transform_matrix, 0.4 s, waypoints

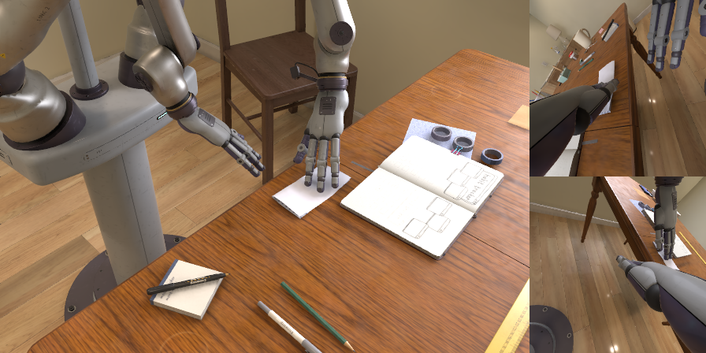R 299 48 728, -15 -10 -98, 81 56 -18, 34, tips 61 114 82, 33 159 106, 5 170 111, -22 160 106. L 512 208 742, 16 14 -98, -38 92 7, 35, tips 61 -114 82, 34 -160 104, 5 -172 108, -22 -160 106. Camera 943 -562 1441, -47 59 -65, 79 62 0
right matrix: -0.568 0.809 -0.149 0.299 0.823 0.559 -0.100 0.048 0.002 -0.179 -0.984 0.728; gripper: 0.034; thumb: 0.061 0.114 0.082; index: 0.033 0.159 0.106; middle: 0.005 0.170 0.111; ring: -0.022 0.160 0.106
left matrix: -0.913 -0.377 0.156 0.512 -0.357 0.924 0.139 0.208 -0.197 0.071 -0.978 0.742; gripper: 0.035; thumb: 0.061 -0.114 0.082; index: 0.034 -0.160 0.104; middle: 0.005 -0.172 0.108; ring: -0.022 -0.160 0.106

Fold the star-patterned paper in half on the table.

right thumb: 0.061 0.114 0.083; index: 0.033 0.159 0.105; ring: -0.022 0.160 0.107
left matrix: -0.920 -0.360 0.155 0.512 -0.337 0.929 0.153 0.210 -0.199 0.088 -0.976 0.739; gripper: 0.032; index: 0.034 -0.158 0.106; middle: 0.005 -0.168 0.113
